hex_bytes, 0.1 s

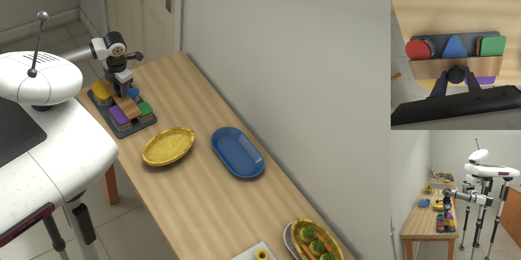R -214 1324 1195, -1 100 0, 69 0 -73, 38. Base. Camera 1418, 4 79 61, 100 -5 0

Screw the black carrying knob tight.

800800800800800800FFF800800800
